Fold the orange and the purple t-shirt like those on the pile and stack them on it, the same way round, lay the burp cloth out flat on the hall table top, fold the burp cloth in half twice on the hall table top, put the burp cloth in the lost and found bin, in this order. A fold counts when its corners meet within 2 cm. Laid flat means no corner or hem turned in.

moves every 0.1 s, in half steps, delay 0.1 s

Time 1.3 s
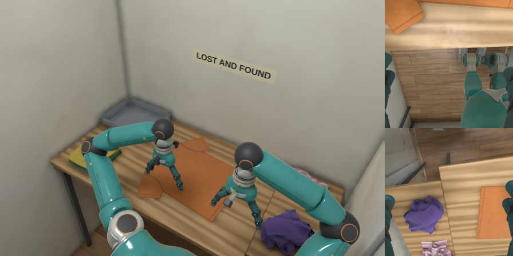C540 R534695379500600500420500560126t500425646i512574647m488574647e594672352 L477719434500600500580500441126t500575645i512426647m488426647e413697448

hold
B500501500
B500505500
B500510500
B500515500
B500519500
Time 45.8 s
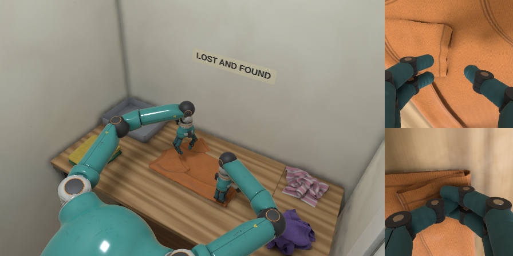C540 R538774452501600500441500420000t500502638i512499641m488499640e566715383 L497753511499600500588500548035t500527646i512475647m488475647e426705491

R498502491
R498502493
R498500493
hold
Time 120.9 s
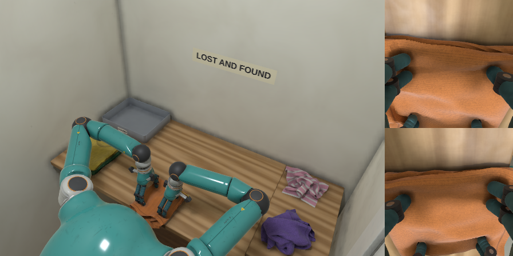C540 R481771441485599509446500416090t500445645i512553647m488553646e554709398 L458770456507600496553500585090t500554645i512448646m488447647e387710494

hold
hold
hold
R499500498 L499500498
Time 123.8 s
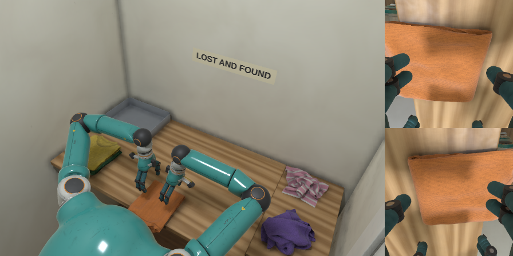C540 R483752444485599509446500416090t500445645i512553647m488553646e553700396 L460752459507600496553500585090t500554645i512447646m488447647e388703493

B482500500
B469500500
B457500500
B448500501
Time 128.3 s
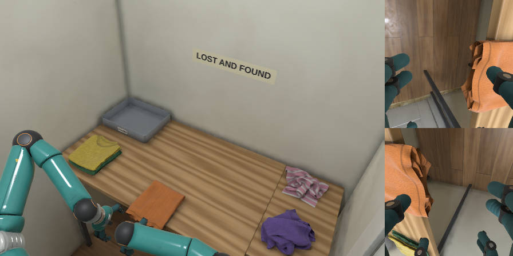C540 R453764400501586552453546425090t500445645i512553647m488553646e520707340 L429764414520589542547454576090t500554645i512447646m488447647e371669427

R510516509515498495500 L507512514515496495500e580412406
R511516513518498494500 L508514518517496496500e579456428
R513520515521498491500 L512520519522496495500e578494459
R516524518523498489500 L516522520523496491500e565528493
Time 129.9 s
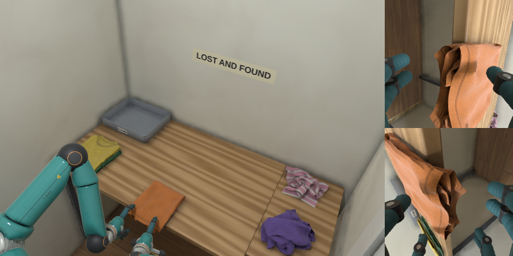C540 R463776413512554584469582452091t500445645i512553647m488553646e523725336 L439775427528557578530418549090t500554645i512447646m488447647e404681421

R501500502t500499500i500502500m500502500 L501502504t500502500i500499500m500498499e494506509
R502502507t500496500i500504500m500504500 L502504509t500504500i500496500m500495499e488512516
R505506512t500495500i500505500m500505500 L507506514t500505500i500495500m500495500e485516519
R509508514t500497500m500503500 L510508517t500503500i500497500m500497500e485518519
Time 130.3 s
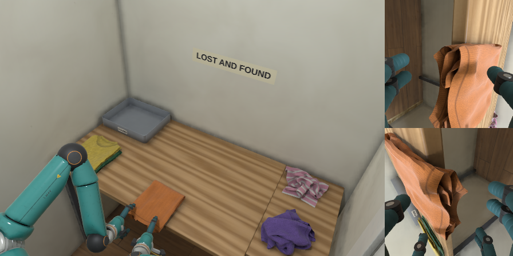C540 R464776414512554584469582452095t500443645i512555647m488556646e523725336 L440776428528557578530418549095t500557646i512445646m488444646e402684424

R512508519t500493500i500507500m500507500 L514508520t500507500i500493500m500493500e482524522
R513508522t500498500i500503500m500503500 L515508522t500502500i500498500m500498500e480530524
R515504524t500495500i500505500m500505500 L515504524t500505500i500495500m500495500e473528526
R517500525 L517500525e474524523
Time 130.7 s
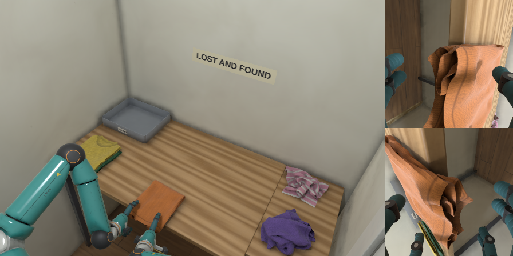C540 R466778418512554583469582451106t500438646i512561647m488561647e524725336 L443777433527557578530418549105t500562646i512440647m488439647e397689429

R517496523 L517498525e480512516
R518496521 L515500522
R517498523 L517500523
R517500525t500503500i500497500m500497500 L517500525t500497500i500503500m500503500
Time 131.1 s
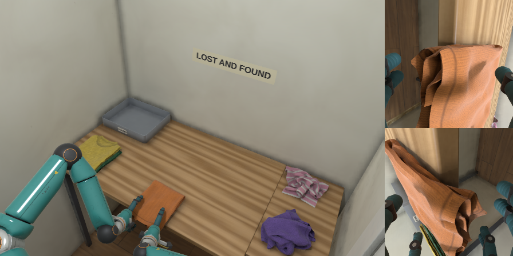C540 R470778423512554584469582452112t500435646i512564647m488563647e524724336 L447777438527557578530418549111t500565646i512437647m488437647e394691431

R513500522t500507501m500496501 L515498522t500493501i500504501m500504501
R511498515t500505500i500498500m500497500 L513498515t500496500i500503500m500503500
R506494508t500503500i500496500m500496500 L506494508t500497500i500505500m500504500
R502490500t500505500i500492500m500492500 L500490502t500495500i500508500m500507500
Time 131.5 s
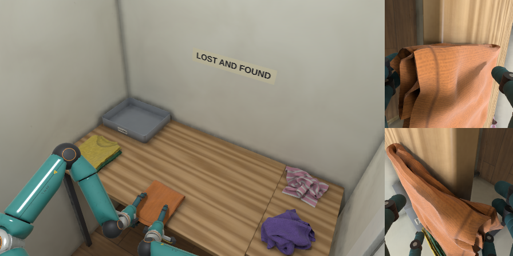C540 R473777427512554583469582451103t500440646i512561647m488560647e524723336 L450777442527557578530418549103t500560646i512440647m488440647e393691432

R500490498t500502500i500498500m500498500 L499490498t500497500i500502500m500502500
R500494498t500513501i500491501m500490501 L499494498t500487501i500510501m500510501
Rt500501500i500496500m500496500 Lt500499500i500504500m500504500
Rt500500499i500497499 Lt500500499
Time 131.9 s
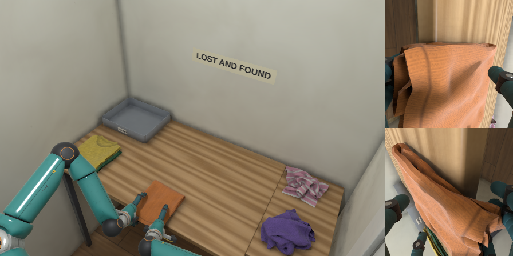C540 R473776427512554584469582452088t500448646i512553648m488552647e524722335 L449775442528557578530418549087t500552646i512448647m488448647e393690432

Rt500498499i500498499m500500499 Lt500501499m500501499
Rt500502499 Lm500499500
R500498500t500509500i500493500m500492500 L500498500t500490500i500509500m500508500
R499496498t500505500i500495500m500495500 L499496498t500495500i500504500m500504500
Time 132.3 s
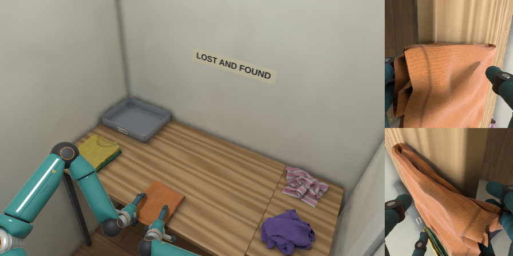C540 R473776427512554584469582452086t500448645i512550647m488551647e524722336 L449775442528557578530418549086t500552646i512449647m488449647e392690432

R497496495t500507500i500495500m500495500 L499494496t500493500i500504500m500507500
R497496495t500501500i500495500m500495500 L497494495t500499500i500504500e504488493
R497494495t500505500i500495500m500495500 L495496495t500496500i500509500m500508500e501490496
R497496495t500508500i500495500m500495500 L495496495t500492500i500505500m500504500
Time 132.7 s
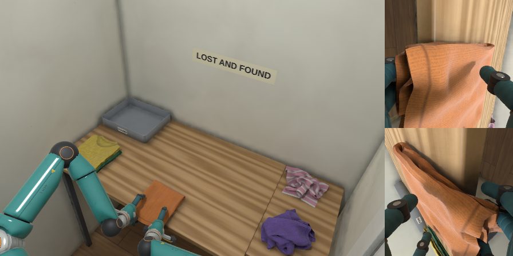C540 R473775426512554584469582452073t500454645i512544647m488543647e524721335 L449774441528557578530418549073t500546646i512456647m488456647e393688431

R497498495t500510500i500492500m500492500 L497496495t500491500i500507500m500507500
R497500495t500501500i500498500m500498500 L497498495t500490500
R497500495t500507499i500492499m500492499 L498498493t500493500i500509500m500508500
R497500495t500507500i500494500m500494500 L496500493t500495500i500510500m500511500
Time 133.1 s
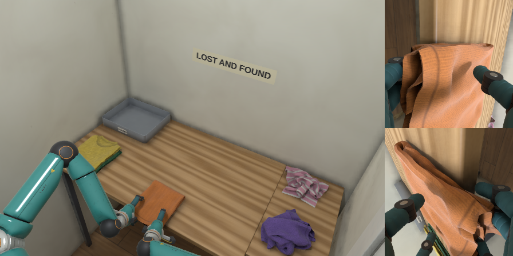C540 R472774425512554584469582452059t500461646i512538647m488538647e524721335 L448773440528557578530418549055t500535646i512464647m488463647e392688431

R495502495t500512500i500488500m500488500 L496502493t500492500m500509500
R495502495t500511500i500488500m500488500 L497504495t500495500i500506500
R495504495t500505499i500496499m500496499 L497504495t500492500i500509500m500509500
R498504493t500512497i500491498m500491498 L499504496i500506500m500506500
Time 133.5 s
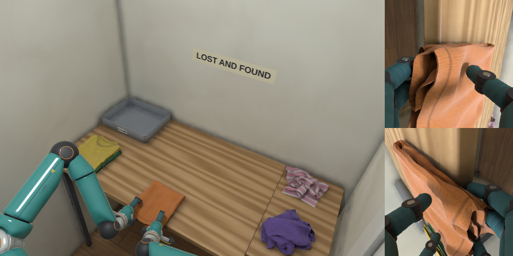C540 R471774424512554584469582452034t500474645i512526646m488525646e524722335 L447774439528557578530418549038t500528646i512473647m488473647e393688431

R498504493t500506500i500494500m500494500 L501504496t500491500i500509500m500509500
Rt500509501i500490501m500490501 L499504498t500489500
R498504500t500501502i500498501m500498501 L497504497t500494500i500506500m500507500
R498504500t500503501i500496501m500496501 L499504498t500494499i500507499m500501499
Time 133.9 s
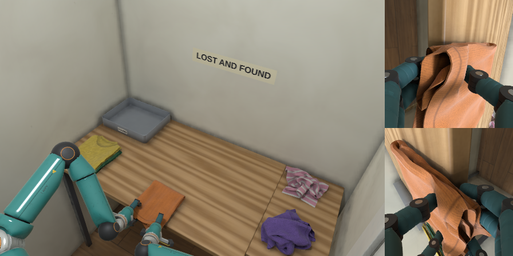C540 R471775423512554584469582452018t500483645i512518646m488518646e524723335 L447774438528557578530418549019t500517646i512482647m488481647e394689431

R498504500t500504500i500496500m500495500 L499504498t500494499i500507499
Rt500505500i500495500 Li500506499
R500502500t500505500i500495500m500494500 Lt500494500i500506500
Rt500506500i500495500m500494500 L500502500t500499499
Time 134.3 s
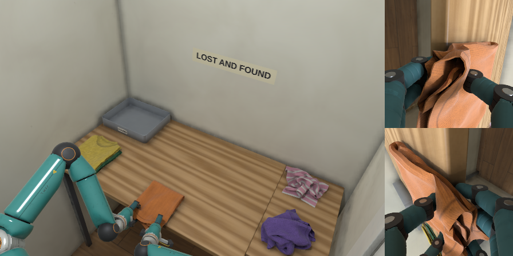C540 R470776423512554584469582452012t500485646i512514647m488514647e524723335 L447775438528557578530418549013t500515646i512487647m488482646e394689431

Rt500507500i500499500m500494500 Li500507499
Rt500502499i500500499m500493499 Lt500499499i500508499
Rm500492499 Li500507499
Rm500492499 Lt500492497i500506497m500504499
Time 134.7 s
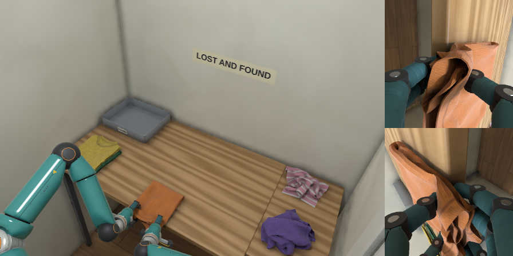C540 R470776423512554584469582452009t500485647i512513647m488510648e524723335 L447775437528557578530418549014t500517646i512490648m488482646e394689431

Rm500493499 Lt500491497i500506497
Rt500505498m500496498 Lm500504499
Rt500515494i500493498m500490495
Rt500523489i500486495m500484492
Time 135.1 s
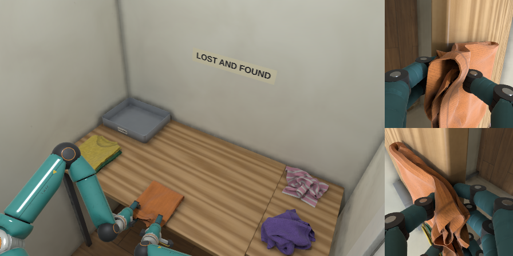C540 R470776423512554584469582452007t500485647i512512646m488506647e524723335 L447775437528557578530418549010t500514646i512490648m488485646e394689431

Rt500525487i500484493m500482490
Rt500520491i500489496m500486493
Rt500516493i500494498m500489495
Rt500511495i500498499m500492496
Rt500508497i500501500m500495498
hold
Ri500499500
Rm500494498
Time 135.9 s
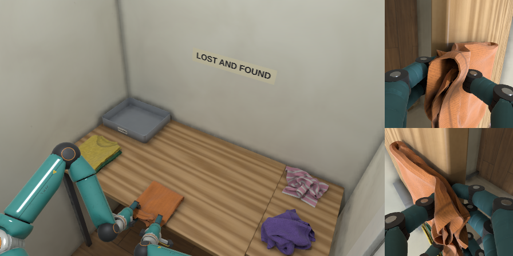C540 R470776423512554584469582452006t500486646i512511646m488507647e524723335 L447775437528557578530418549009t500514646i512490647m488486645e394689431

Rt500510496i500497499m500493497
R500502500t500508497i500498500m500494498 L500500500
R500500500 L498500500
R498500500t500509497 L498498500
R499498498i500497499m500493497 L499498498i500507498m500501500
Rt500511496m500492497 Lt500492497i500507497m500502499
R500498500i500496498m500491496 L499500498i500508497m500503499
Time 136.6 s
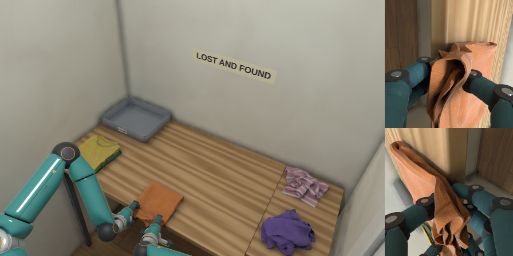C540 R470775422512554584469582452005t500486646i512511646m488507647e524723335 L446774437528557578530418549008t500514646i512491647m488486645e394689431

Rt500512495e497494503 Lt500491496
Rt500513495i500495498m500490496 Lt500490496i500509496m500503499
Lt500489495m500503499
Lm500503499
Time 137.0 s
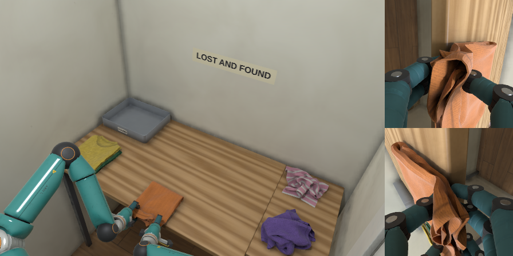C540 R470775422512554584469582452005t500487646i512510645m488507647e524722336 L446774437528557578530418549006t500513645i512492647m488489644e394689431

Li500509496m500503499
hold
Lt500487494i500511495m500505498
Lt500485494i500512495m500506498
Lt500485493
Lt500484493i500513494m500506498
Lt500483492i500514494m500506498
Rt500513494 Lt500482492m500507498
Lt500481491i500515493m500507497
Li500516493m500508497
Lt500480490i500517492
Lt500479490m500508497
Lt500478489i500518492m500509496
Li500519491
R500498500 L498500500t500477488m500510496
R500492500498500501500 L498494500497500503500
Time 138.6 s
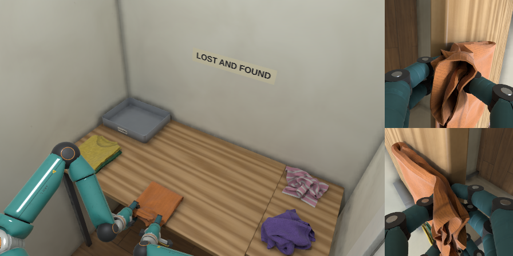C540 R470775422512554584469582452004t500487646i512510645m488507647e524722336 L446774437528556578530418549004t500512645i512493647m488491644e394689431

R500482500493500502500 L499484498495500505500
R498472500490500506500 L500470498490500506500e477466494
R498464501490500508500 L500460500488500505500t500481491i500516493m500507497e467456492
R500456502486500507500 L500452502488500507500t500487494i500511495m500502499e458458496
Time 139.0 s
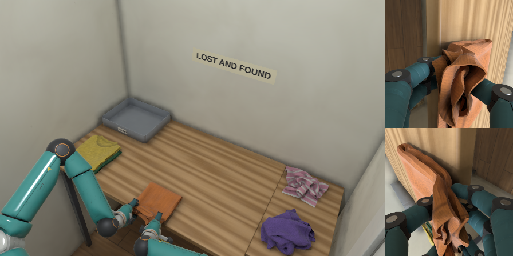C540 R469770422509559580466577447004t500487646i512510645m488507647e524716335 L446769437525562574533423554003t500512645i512493646m488491644e389682430

R503450505484500508500 L499450506485500511500t500490496i500509497m500501500e448472504
R504450507483500510500i500495498m500489496 L504450509483500510500e449482506
R508452510483500510500 L508454510483500510500
R509450514486500509500t500512495 L509452514486500509500i500510496
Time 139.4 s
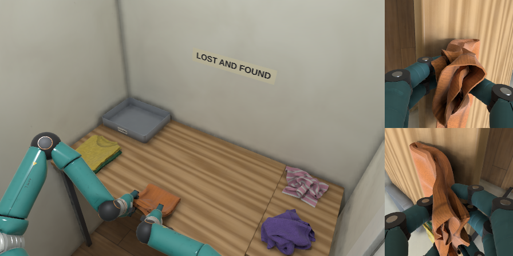C540 R470759423505569572461568438004t500487646i512510645m488507647e524704334 L446758438520573566539432563004t500512645i512492647m488489645e378677431

R508452516486500509500 L510452517486500509500t500489495
R510452519483500510500 L512454519486500509500
R514452520483502510500 L514454518484500508500
R512454517486500509500 L512454517483500510500e490498500
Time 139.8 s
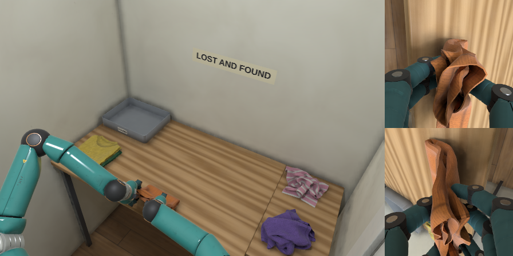C540 R472750427500576564457558431004t500487646i512510645m488507648e522698333 L449749441515580558543442569004t500512645i512492647m488489645e374674430

R512456517486500509500 L510454519486500509500e493506504
R515458522486500509500 L511456521486500509500
R515458524486500509500 L513458522486500509500
R515462524486500509500 L513460522487500509500
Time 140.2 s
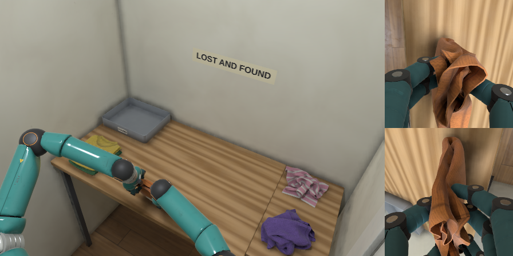C540 R476739431494584554453545425004t500488646i512510645m488507648e519693336 L451738446508588547547455576004t500512645i512492647m488489645e373674430

R511460523486500509500 L513458522487500509500
R509456521486502509500e474482524 L511456521486500509500
R505454515486502509500e472478522 L507456520486500509500
R500452508486502509500 L503452515486502509500
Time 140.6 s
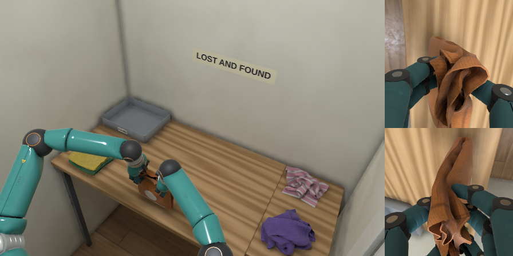C540 R477730436488589545449533420004t500488646i512510645m488507648e513690342 L454729450502593537550467580004t500511645i512492647m488489645e377673429

R500452502486502509500 L500452510487504509500
R498452501486504507500 L498452508487504509500
R495452505486504507500 L501452506487504509500
R493456504488504507500 L498458508488504507500
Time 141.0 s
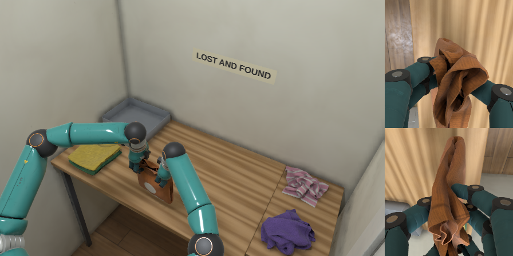C540 R476719436483592535446521419004t500488646i512510645m488507648e507686347 L454718452496596527554479581004t500511645i512492647m488489645e382672427

R495466503490504506500 L497466505490502506500
R496474501493502504500 L497474503495502505500
R496484501 L498482500497502503500
R498492501 L498492500498500501500
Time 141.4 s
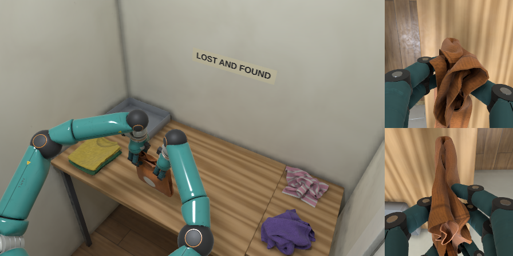C540 R475713436480593530444514418004t500488646i512510645m488507648e502684350 L453712452493597522556486581004t500511645i512492647m488489645e385671425

hold
R500500500
hold
hold
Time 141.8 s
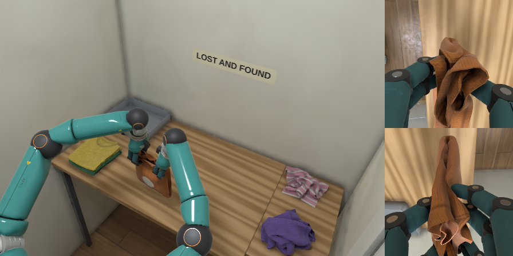C540 R475713436480593530444514418004t500488646i512510645m488507648e502684350 L453712452493597521556486582004t500511645i512492647m488489645e385671425

R500500500500500502500
R502500500
hold
hold
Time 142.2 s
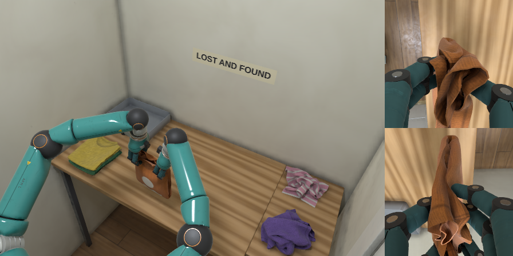C540 R475713436479593530444514418004t500488646i512510645m488507648e502684350 L453712452493597521556486582004t500511645i512492647m488489645e385671425

hold
hold
hold
hold
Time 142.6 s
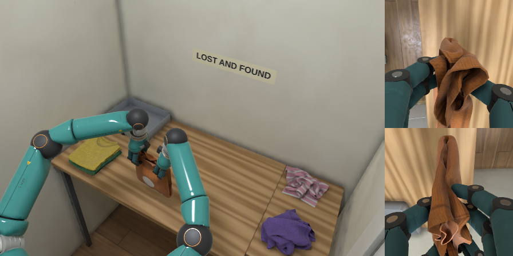C540 R475713436479593530444514418004t500488646i512510645m488507648e502684350 L453712452493597521556486582004t500511645i512492647m488489645e385671425

hold
hold
hold
hold
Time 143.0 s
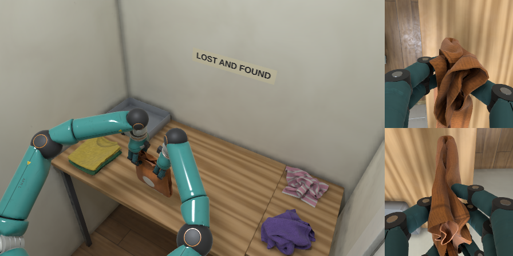C540 R475713436479593530444514418004t500488646i512510645m488507648e502684350 L453712452493597521556486582004t500511645i512492647m488489645e385671425

hold
hold
hold
R492500498498504500500 L494498501500502502500
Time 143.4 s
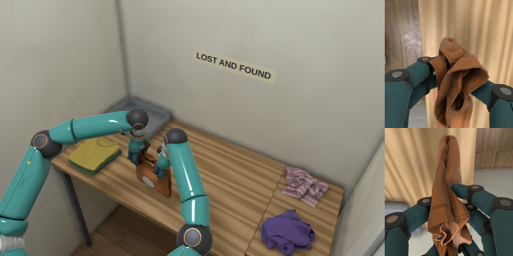C540 R475713436479593530444514418004t500488646i512510645m488507648e502684350 L453712452493597521556486582004t500511645i512492647m488489645e385671425

R483500496498506501500 L488498499498504501500
R471498493497506503500e497490495 L478498497497508503500
R465498490497510503500 L470500497497510503500
R458496486497512505500 L465500494497512505500
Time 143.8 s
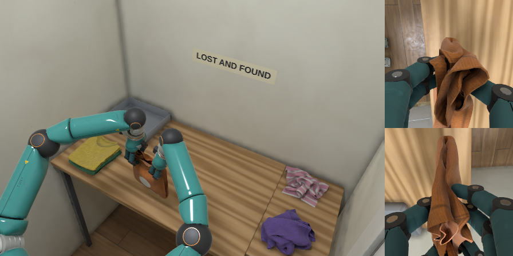C540 R471713435479593530440512421004t500488646i512510645m488507648e501683350 L449712452492598520560488579004t500511645i512492647m488489645e382671426

R454498485496512507500 L461500493496512507500
R452498484496514507500 L461498493496514507500
R450500484497514505500 L460498495495514505500
R450500484497512505500 L460500495495514505500
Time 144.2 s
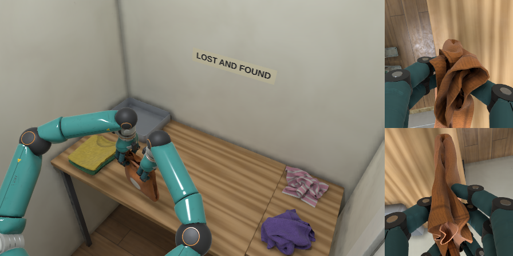C540 R459712432478593530431506428004t500488646i512510645m488507648e501681349 L440712451490598518569494572004t500511645i512492647m488489645e373671428

R450500486494514507500e490486500 L460500495496514507500e467496500
R448498485494514507500 L461498493496514507500
R446496483496514507500 L461498493496514507500
R448498483496512507500 L460500495494514507500
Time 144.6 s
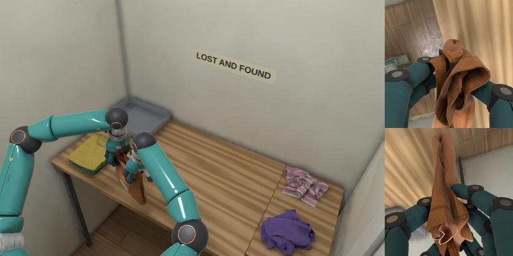C540 R448712428476593529423500436004t500488646i512510645m488507648e498678349 L431712449487598517576499564004t500511645i512492647m488489645e366670429

R452500484497512505500 L460498495494512507500
R450500486497514505500 L460498495496512507500
R448498485494514507500 L463498493497514505500
R450496486494514507500e479484503 L463498493497514505500
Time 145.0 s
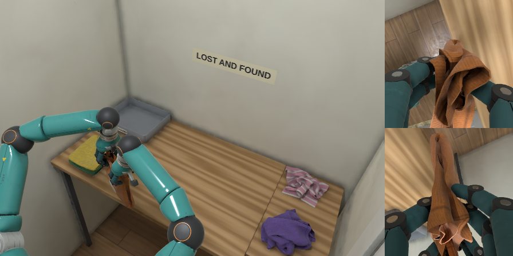C540 R436712425475593528417495444004t500488646i512510645m488507648e495676351 L422711448484597515582505556004t500511645i512492647m488489645e359671429

R454498487496514507500e479482501 L461498493496514507500
R452498486496514507500 L461498493494514507500
R452500486497512505500 L463498491494512507500
R453498489497510505500 L465500492497512505500
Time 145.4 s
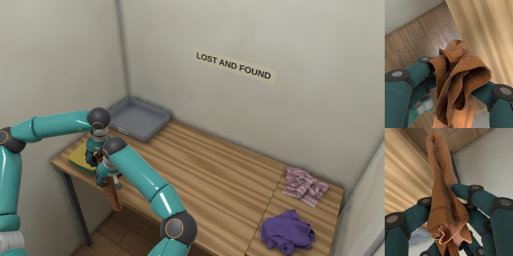C540 R426711422474592528412489453004t500488646i512510645m488507648e490673351 L413711446481597514587511547004t500511645i512492647m488489645e352672429

R459498490497510505500 L468500494497510505500
R469498491497508503500 L476500496497508503500
R479500493500506502500 L484500498497506503500
R490500498 L492498500
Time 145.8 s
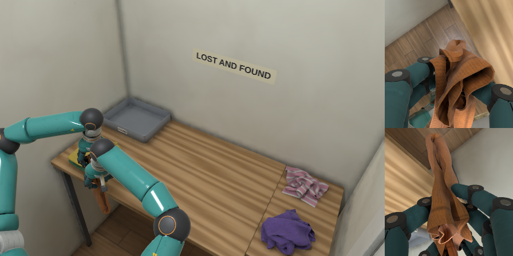C540 R418711420473592529410486459004t500488646i512510645m488507648e487672352 L408711445479597513590514541004t500511645i512492647m488489645e348673429

hold
L500500500
hold
hold
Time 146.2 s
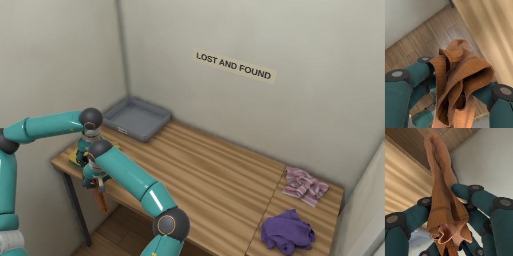C540 R418711420473592529410486459004t500488646i512510645m488507648e487672352 L407711445478597513590515541004t500511645i512492647m488489645e348674429

hold
hold
B502500502
B510498510
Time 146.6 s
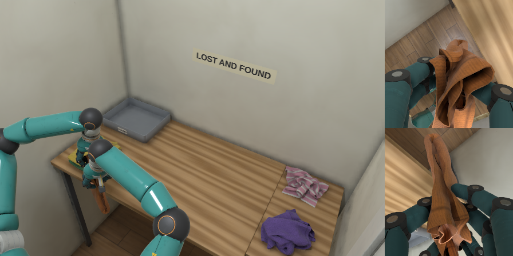C540 R418711421473592529410486459004t500488646i512510645m488507648e487672353 L407711445478597513590515541004t500511645i512492647m488489645e348674430

B521496523
L505502505500500500500 B532494535
B541493545
B550492555
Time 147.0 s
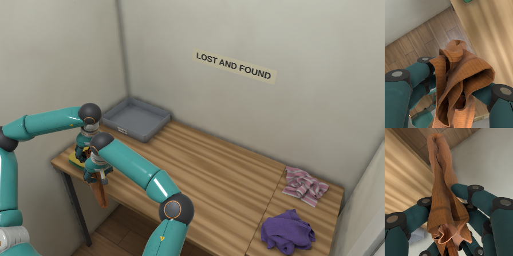C540 R416711431470592526414486450004t500488646i512510645m488507648e491672371 L403711455477597511585514550004t500511645i512492647m488489645e345674433

B556492562
B561491568
Lt500490496 B564491571
B565491571
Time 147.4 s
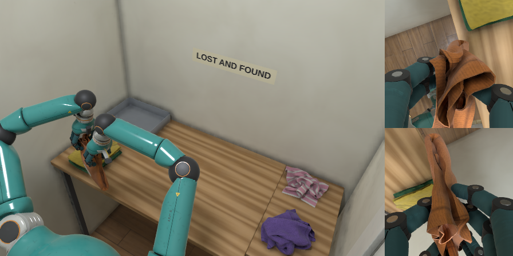C540 R409711453466592519426486434004t500488646i512510645m488507648e495672409 L391711473476597506574514566004t500511645i512492647m488489645e339674441

B563491569
B558492565
B553493559
B546493551
